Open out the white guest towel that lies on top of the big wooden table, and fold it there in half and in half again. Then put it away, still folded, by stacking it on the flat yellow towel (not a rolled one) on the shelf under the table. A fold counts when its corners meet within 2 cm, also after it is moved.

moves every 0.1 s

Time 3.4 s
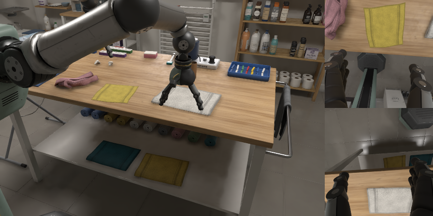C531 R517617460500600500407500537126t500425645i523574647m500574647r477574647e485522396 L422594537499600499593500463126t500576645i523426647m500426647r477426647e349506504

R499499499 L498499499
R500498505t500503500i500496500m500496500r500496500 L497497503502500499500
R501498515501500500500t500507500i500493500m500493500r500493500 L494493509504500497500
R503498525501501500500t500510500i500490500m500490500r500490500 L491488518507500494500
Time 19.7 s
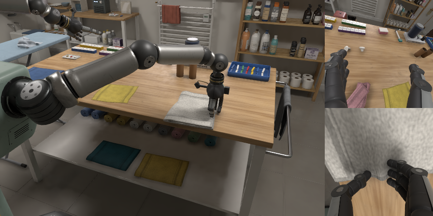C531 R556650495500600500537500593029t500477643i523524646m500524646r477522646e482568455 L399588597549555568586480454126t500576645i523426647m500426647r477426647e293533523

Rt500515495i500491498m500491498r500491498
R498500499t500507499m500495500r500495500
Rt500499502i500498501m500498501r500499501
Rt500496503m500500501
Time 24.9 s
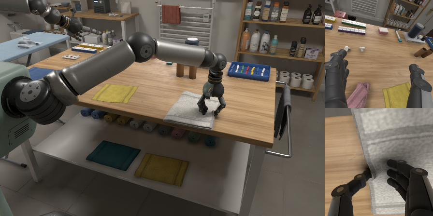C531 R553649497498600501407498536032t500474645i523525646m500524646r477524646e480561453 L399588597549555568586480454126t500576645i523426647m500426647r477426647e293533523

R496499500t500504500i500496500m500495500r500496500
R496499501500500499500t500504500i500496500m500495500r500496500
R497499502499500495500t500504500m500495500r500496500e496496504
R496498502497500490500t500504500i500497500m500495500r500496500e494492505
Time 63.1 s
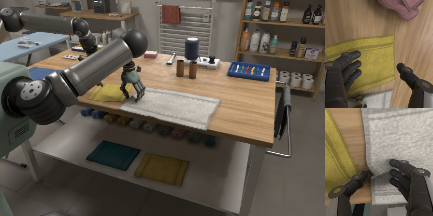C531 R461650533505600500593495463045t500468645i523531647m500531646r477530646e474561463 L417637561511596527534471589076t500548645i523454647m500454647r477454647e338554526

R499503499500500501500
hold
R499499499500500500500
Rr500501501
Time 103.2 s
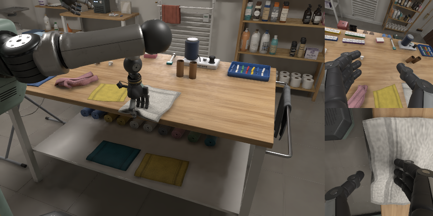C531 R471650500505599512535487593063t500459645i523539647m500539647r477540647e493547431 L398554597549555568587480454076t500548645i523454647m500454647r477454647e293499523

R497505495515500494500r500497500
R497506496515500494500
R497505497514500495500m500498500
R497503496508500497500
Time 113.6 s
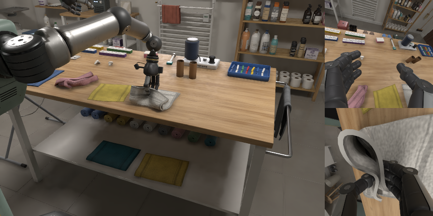C531 R482641530489595472535530589006t500490643i523510646m500513647r477509645e458547484 L398554597549555568587480454076t500548645i523454647m500454647r477454647e293500523

R508496523508500496500i500498499r500499499
R508496522509500496500t500504498m500494498
R509496522509500497500t500504499
R509496522508500497500r500499500
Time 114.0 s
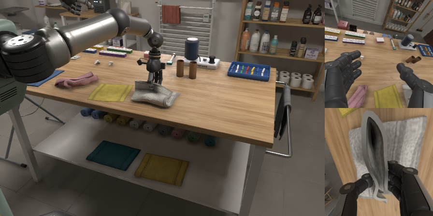C531 R487640541494598484536517592005t500490643i523510646m500514647r477508645e457548486 L398554597549555568587480454076t500548645i523454647m500454647r477454647e293500523

R508498523508499496500
R507499522508499497500
R507501520508500497500
R507502519508500497500t500504499
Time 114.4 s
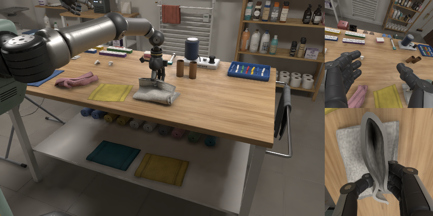C531 R491640551498600495536505593005t500491643i523510646m500514647r477508645e454552488 L398554597549555568587480454076t500548645i523454647m500454647r477454647e293500523

R506503517507500497500
R505503514506500497500i500497500
R502502508504500498500r500498500
Rm500493497
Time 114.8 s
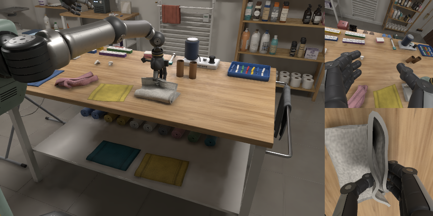C531 R493642557501600502536498593005t500491643i523510646m500514648r477508645e452556489 L398554597549555568587480454076t500548645i523454647m500454647r477454647e293500523

R499498498501500500500t500504499
Ri500496498m500492497
hold
Rr500498499
R499499496
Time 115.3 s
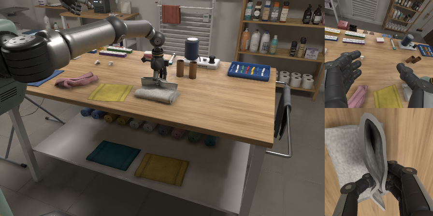C531 R493642557501600502536497593005t500491643i523510646m500514648r477507646e452556489 L398554597549555568587480454076t500548645i523454647m500454647r477454647e293500523

hold
R498499496
hold
hold
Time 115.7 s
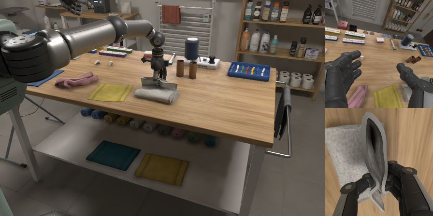C531 R493642557501600503536497593005t500491643i523509646m500514648r477507645e453555489 L398554597549555568587480454076t500548645i523454647m500454647r477454647e293500523

hold
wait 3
R498494492499501500500
R497490486498501501500
R497489483497502502500
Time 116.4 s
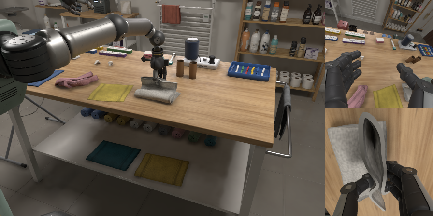C531 R492640555501600501537499593005t500491643i523509646m500514648r477507645e455553487 L398554597549555568587480454076t500548645i523454647m500454647r477454647e293500523

R496492483496502502500t500505498
R496499489497501501500i500497499
R498506496
R499510500
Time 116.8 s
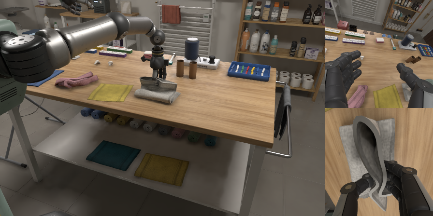C531 R492640551499600497538503592005t500491643i523509646m500514648r477506645e455552487 L398554597549555568587480454076t500548645i523454647m500454647r477454647e293500523

R500510502
hold
R498501498
hold
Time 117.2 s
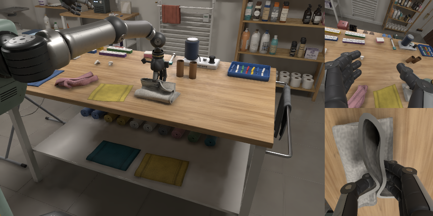C531 R492642552499600497538504592005t500491643i523510646m500514648r477506645e453556489 L398554597549555568587480454076t500548645i523454647m500454647r477454647e293500523

hold
hold
hold
hold
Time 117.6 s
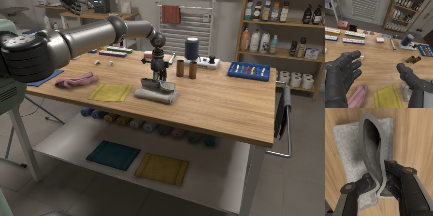C531 R492642552499600497538503592005t500491643i523510646m500514648r477506645e453556489 L398554597549555568587480454076t500548645i523454647m500454647r477454647e293500523

hold
hold
hold
hold
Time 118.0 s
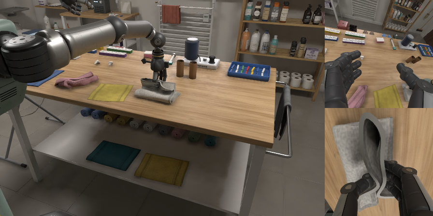C531 R492642552499600497538504592005t500491643i523510646m500514648r477506645e453556489 L398554597549555568587480454076t500548645i523454647m500454647r477454647e293500523

R498491495500499500500
R497482493500498500500
R496479492500497500500
R495479490499497500500
